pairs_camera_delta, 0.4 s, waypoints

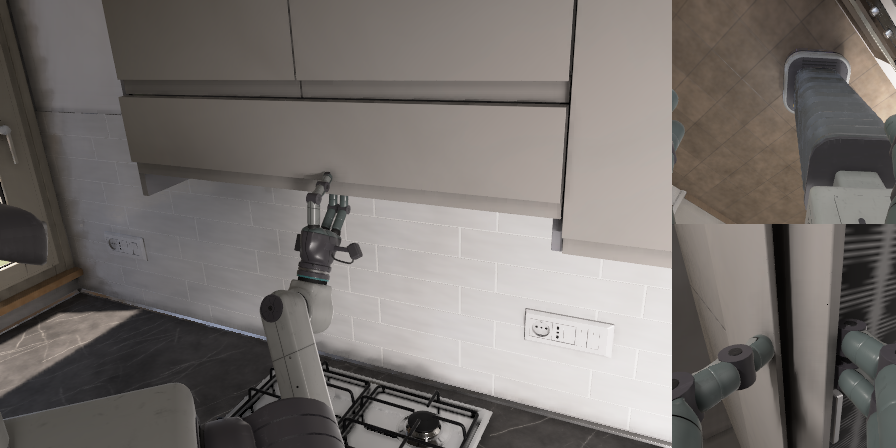R -9 -75 1072, 18 -98 8, 46 16 87, 18, tips 0 -14 143, 12 20 147, -12 20 147. L -647 114 795, 7 93 36, 96 -16 22, 126, tips 0 75 145, 12 -74 147, -12 -74 147. Camera 1864, -7 -93 -36

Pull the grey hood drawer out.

R: position x=-24 y=+20 z=-41 rotation rx=-0.2 ry=+0.5 rz=+0.2 grip=-15 thumb thumb_x=+0 thumb_y=+25 thumb_z=-13 index index_x=+0 index_y=-26 index_z=-11 middle middle_x=+0 middle_y=-26 middle_z=-11 | L: position x=-1 y=+1 z=-2 rotation rx=+0.1 ry=+0.0 rz=+0.0
